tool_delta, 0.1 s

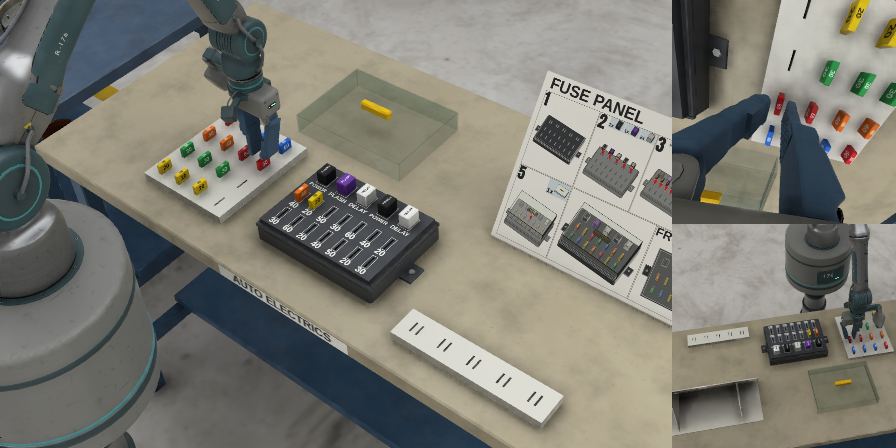R -243 1157 1401, 0 100 -1, -75 1 66, 19. Base. Camera 1221, -6 70 71, 100 8 0

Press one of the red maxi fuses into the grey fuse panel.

R500500501500500500500
